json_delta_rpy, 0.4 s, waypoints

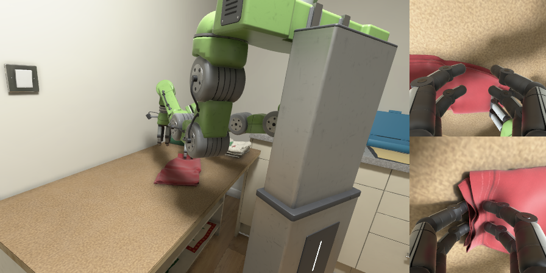R 595 -4 17, -8 5 -100, -88 47 10, 17, tips 19 -18 147, 18 15 145, -18 16 146, -18 -18 147. L 575 148 125, 5 -3 -100, 88 -47 6, 35, tips 18 25 146, 18 -25 147, -18 -25 146, -18 25 147. Base. Camera -399 508 466, 82 -50 -28, -49 -87 10

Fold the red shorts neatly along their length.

{"right": {"position": {"x": -7.3, "y": 3.0, "z": -5.0}, "rotation": {"roll": 0.1, "pitch": 0.5, "yaw": 0.0}, "grip": 0.00, "thumb": {"thumb_x": 0.0, "thumb_y": 25.0, "thumb_z": -12.1}, "index": {"index_x": 0.0, "index_y": -32.1, "index_z": -16.7}, "middle": {"middle_x": 0.0, "middle_y": -33.7, "middle_z": -17.4}, "ring": {"ring_x": 0.0, "ring_y": 35.0, "ring_z": -18.3}}, "left": {"position": {"x": 0.8, "y": 0.2, "z": -0.4}, "thumb": {"thumb_x": 0.0, "thumb_y": 0.1, "thumb_z": 0.0}, "index": {"index_x": 0.0, "index_y": -0.1, "index_z": -0.1}, "middle": {"middle_x": 0.0, "middle_y": -0.1, "middle_z": -0.1}, "ring": {"ring_x": 0.0, "ring_y": 0.1, "ring_z": -0.1}}, "base": {"forward": -0.1, "left": 0.0, "turn_left": 0.0}}
